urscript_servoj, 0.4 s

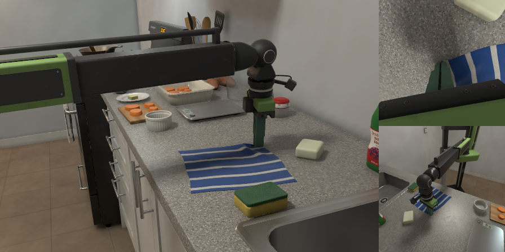R joints 42 347 5 -88 14, 714 -566 14, 9 5 -100, -82 -56 -10, 2. Torso joints 677. Camera -285 -849 435, 84 42 -33, 43 -90 -5
servoj([0.7338, 0.347, 0.0953, -1.5435, 0.2396])
rq_move(250)
set_torso([0.677])

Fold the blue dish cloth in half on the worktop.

servoj([0.8561, 0.303, 0.4673, -1.5174, 0.1063])
rq_move(244)
